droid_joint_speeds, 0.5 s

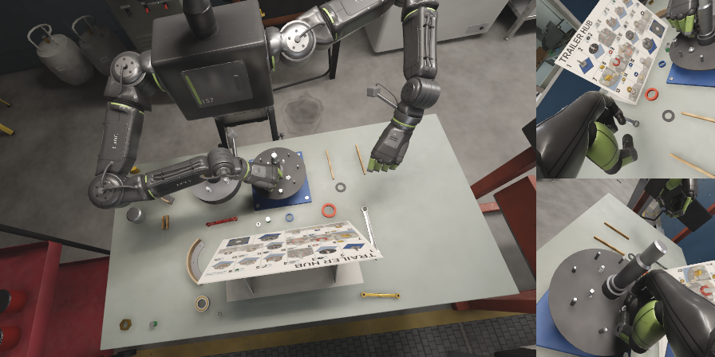R joints 71 22 -95 122 57 -53 24, 283 84 931, -5 3 -100, 15 99 2, 3, tips 18 34 106, 18 57 108, 7 45 63, -10 43 56, -22 42 51. L joints 54 111 -68 122 118 -42 -41, 318 403 1015, 1 1 -100, -76 65 0, 8, tips 18 -30 106, 18 -63 108, 7 -43 74, -10 -40 66, -22 -39 60. Torso joints 474. Base. Camera 646 126 1761, -41 -5 -91, 13 98 -11

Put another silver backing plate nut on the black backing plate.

[-0.02, 0.00, -0.01, -0.01, -0.03, 0.01, 0.00, 1.00, 0.000, 0.000, 0.000, 0.000, 0.000, 0.000, 0.000, 0.000, 0.000, 0.000, 0.000, 0.000, 0.000, 0.000, 0.000, 0.00, 0.00, 0.00, 0.00, 0.00, 0.00, 0.00, 0.92, 0.000, 0.000, 0.000, 0.000, 0.000, 0.000, 0.000, 0.000, 0.000, 0.000, 0.000, 0.000, 0.000, 0.000, 0.000, 0.000, 0.000, 0.000, 0.000]
